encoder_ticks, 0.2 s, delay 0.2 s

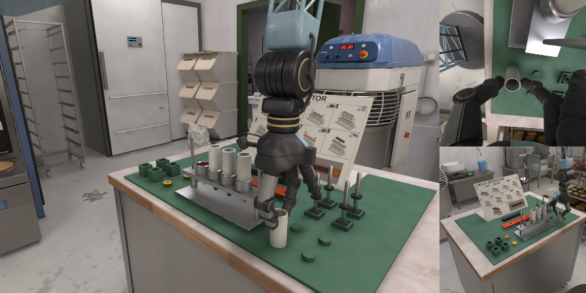R joints 9 64 0 129 0 -13 -3, 466 -63 982, 1 0 -100, 100 -10 1, 31, tips 0 -29 176, 30 120 161, 0 26 178, -30 119 162. Torso joints 895. Camera -15 -260 1277, 78 56 -28, 58 -82 -2
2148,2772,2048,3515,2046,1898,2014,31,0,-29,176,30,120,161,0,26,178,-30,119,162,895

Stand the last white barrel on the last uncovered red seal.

2149,2773,2048,3515,2046,1898,2014,13,0,-15,171,30,111,169,0,4,170,-30,110,168,895
